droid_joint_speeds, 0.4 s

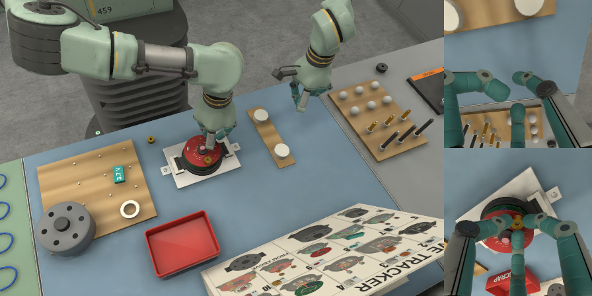R joints 106 -5 -109 79 -96 88 -153, 475 104 66, 0 0 -100, 90 44 0, 15, tips 0 -17 146, 14 7 145, -12 7 144. L joints 98 63 -94 107 -123 113 -153, 459 358 79, 0 0 -100, -94 -34 0, 9, tips 0 0 147, 16 -10 108, -16 -10 109. Torso joints 252. Base. Camera 845 -93 721, -44 27 -86, 40 91 8

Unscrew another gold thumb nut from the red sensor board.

[-0.04, 0.02, 0.11, -0.01, -0.12, 0.12, 1.86, 0.85, 0.000, -0.005, 0.000, 0.004, 0.001, -0.001, -0.006, 0.004, 0.002, 0.00, 0.00, 0.00, 0.00, 0.00, 0.00, 0.00, 0.93, 0.000, 0.000, 0.000, 0.000, 0.000, 0.000, 0.000, 0.000, 0.000, -0.001, 0.000, 0.000, 0.000]
